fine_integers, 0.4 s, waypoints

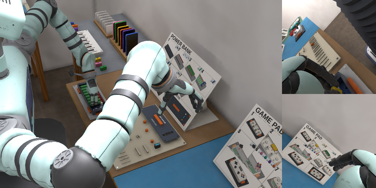R 478 -222 489, 0 0 -100, 100 0 0, 81, tips 13 -10 103, 18 89 104, 3 89 105. L 302 375 45, 0 0 -100, -21 98 0, 1, tips 13 -32 104, 20 -47 105, 5 -45 105. Base. Camera 217 -818 1064, 20 75 -63, 97 -24 2
47835,-22185,48856,-22211,-22214,-27,8060,1262,-1027,10333,1783,8898,10428,339,8948,10526,30174,37535,4541,-3347,31225,-54,131,1281,-3237,10415,1990,-4738,10539,549,-4518,10492,0,0,0

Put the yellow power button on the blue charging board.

47766,-22205,48883,-22217,-22216,-39,8060,1259,-1023,10334,1784,8896,10429,337,8946,10527,30155,37489,4357,-3352,31219,-34,26,1290,-3908,10191,1887,-4263,10332,502,-4160,10320,-9,1,-1
